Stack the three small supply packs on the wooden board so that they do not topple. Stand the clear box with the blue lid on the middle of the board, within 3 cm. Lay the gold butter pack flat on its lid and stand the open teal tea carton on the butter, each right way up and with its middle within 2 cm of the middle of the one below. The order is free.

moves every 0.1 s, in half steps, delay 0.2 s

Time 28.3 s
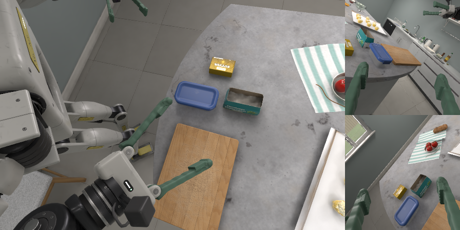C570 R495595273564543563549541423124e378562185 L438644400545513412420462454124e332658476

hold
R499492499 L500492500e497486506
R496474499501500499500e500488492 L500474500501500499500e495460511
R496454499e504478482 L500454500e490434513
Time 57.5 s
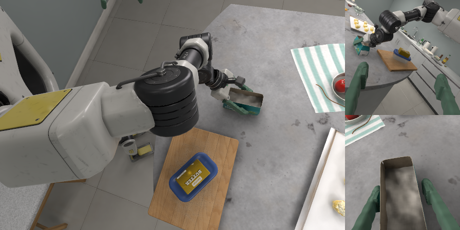C570 R546688321567571479470500405065e486583285 L438629400545512412420462454124e328631479

hold
hold
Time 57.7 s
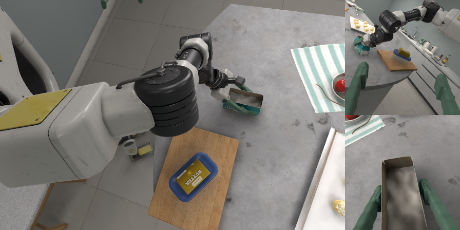C570 R546688321567571479470500405064e486583285 L438629400545512412420462454124e328631479

hold
R500480500
R499458499e503466494
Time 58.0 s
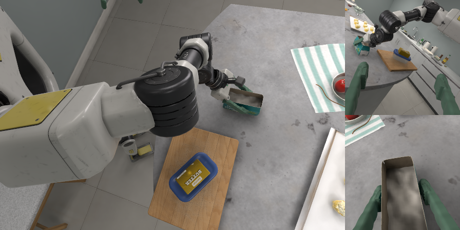C570 R546688321567571479470500405064e486583285 L438629400545512412420462454124e328631479

R494432494500492500500e504442470
R486418483500482500500e505430441
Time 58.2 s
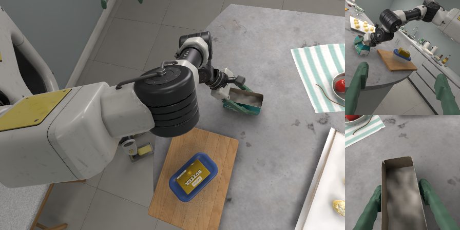C570 R546684321567571479470500405064e487580284 L438629400545512412420462454124e328632479

R475410465500474500500
R460422444499470501500
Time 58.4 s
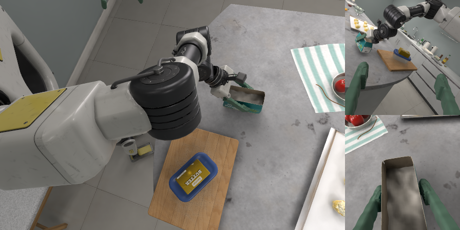C570 R545675320569571483476500403064e487572278 L438629401545512412420462454124e329631479

R449438431499468501500
R445452424499468501500
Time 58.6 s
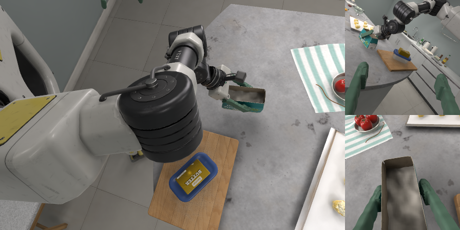C570 R540667315570571491487500401064e487565265 L438629401545512412420462454124e328632479

R447466429500470500500e464470356
R451476436500472500500e455484359
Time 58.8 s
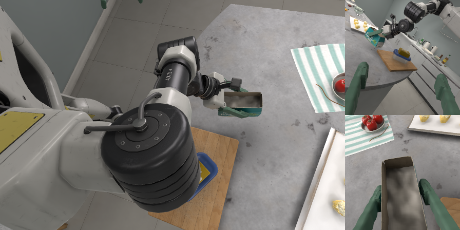C570 R535661307570571499499499400064e484561250 L438629400545512412420462454124e328632479

R452482440500474500500e445506355
R457486444500476503500
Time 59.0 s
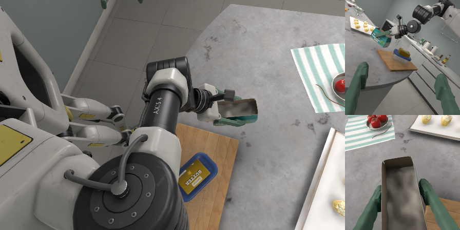C570 R529658300570571506509500400064e480558235 L438629400545512412420462454124e328632479

R461484451501476501500
R464486451500478500500
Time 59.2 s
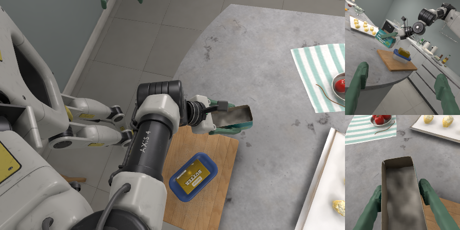C570 R524657294569571512518499402064e473561220 L438629400545512412420462454124e328632479

R462486453500478500500
R464486454500480500500
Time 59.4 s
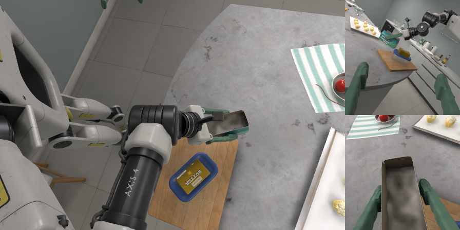C570 R521656290568571517524500403064e469563213 L438629400545512412420462454124e328632479

R463486455501480499500
R463486455500480500500
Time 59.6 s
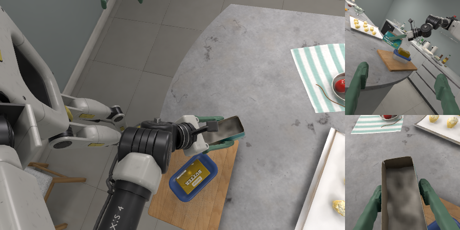C570 R517654284566571523534500406064e454573194 L438629400545512412420462454124e328632479

R461486451500478500500e383576431
R460488447500478500500e377568443
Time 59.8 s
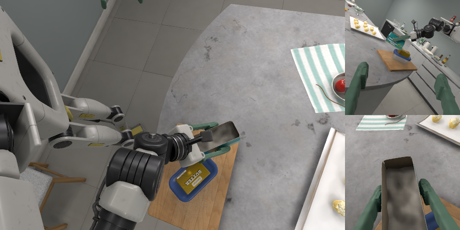C570 R512653279564571528541500409064e442582186 L438629400545512412420462454124e328632479

R455490443500478500500e376552455
R452488440500478500500e378542465
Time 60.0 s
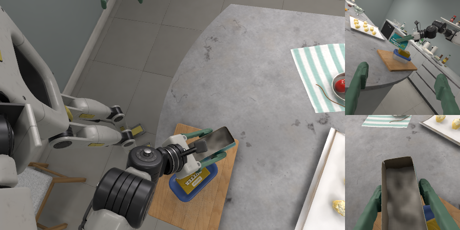C570 R508651273562571533548500412064e429589179 L438629400545512412420462454124e328632479

R449494431500478500500e374540475
R454500438500480500500e385534483
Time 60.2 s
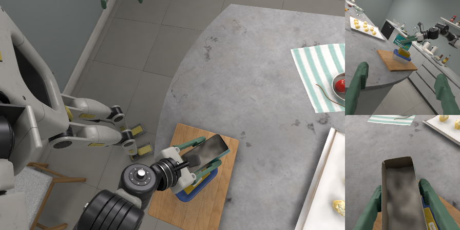C570 R503650267559571538555500417064e416594175 L438629400545513412420462454124e328632479

R462516450500484500500e414526494
R477524469500488500500e449518501
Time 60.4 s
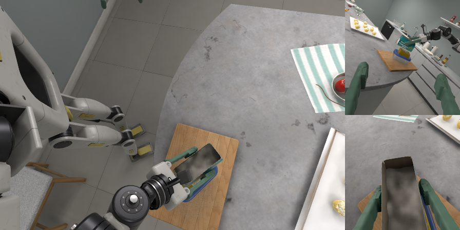C570 R498650260556571543561500421064e403598174 L438629400545512412420462454124e328632479

R491524486e476510502
R499518496499498501500e494506500
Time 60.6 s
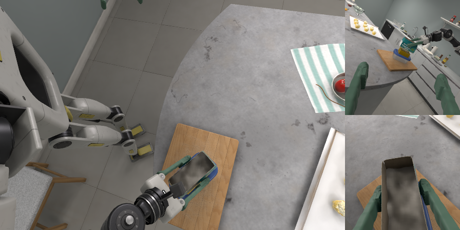C570 R495652256554571546565500424064e396600174 L438629400545512412420462454124e328632479

Re500504500
hold
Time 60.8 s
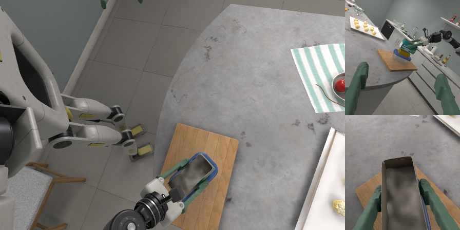C570 R495655255553571546566500425064e395601174 L438629400545513412420462454124e329632479

hold
hold
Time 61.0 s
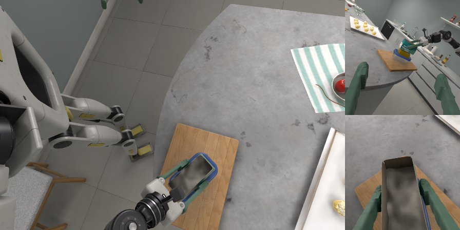C570 R495655255553571546566500425064e395601174 L438629400545513412420462454124e329632479

hold
R500502500
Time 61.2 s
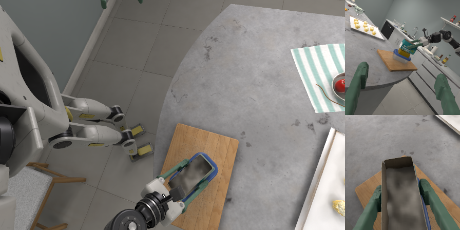C570 R494655255553571546566500425064e395601174 L438629400545512412420462454124e329632479

R500506500
R500508500
